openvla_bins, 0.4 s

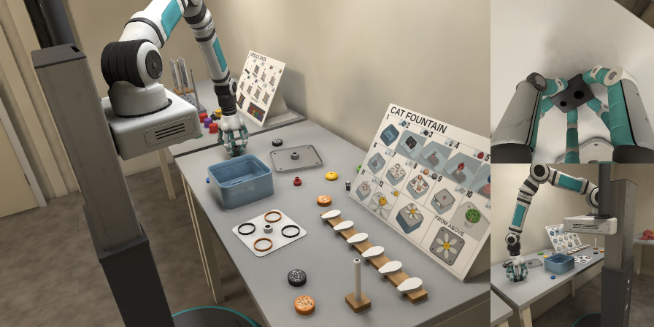R -40 -63 1598, 14 88 46, 98 -7 -16, 42, tips 0 -25 147, 37 -12 147, 18 25 147, -18 25 147, -36 -12 147. Base. Camera 686, -14 -88 -45

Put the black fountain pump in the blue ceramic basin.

128 128 128 128 128 128 35 128 141 121 109 134 120 118 114 119 138 114 119 147 134 119 128 128 128
